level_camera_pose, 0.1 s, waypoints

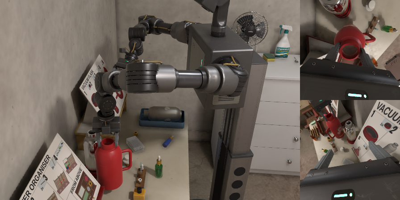R -136 735 1446, -34 61 -71, -90 -1 43, 110. L -167 840 1086, 0 100 0, 100 0 4, 61. Base. Camera 1955, 1 50 87, 100 -1 0
R466684612466561429410499543110 L458710521500600500600500504061 B500500500

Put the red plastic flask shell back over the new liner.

R466684611465561429410500544110 L459698521500600500600500503051
